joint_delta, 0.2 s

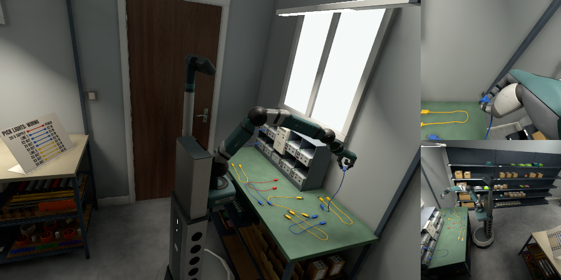R joints 31 21 84 25 17, 647 -318 348, 29 4 -96, 70 -69 18, 4, tips 18 34 124, 16 59 126, 7 45 63. Torso joints 637. Base. Camera -515 -910 918, 44 79 -41, 89 -45 10

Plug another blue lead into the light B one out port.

R504484428578549496t500510497i501489497m500500500 B500500500
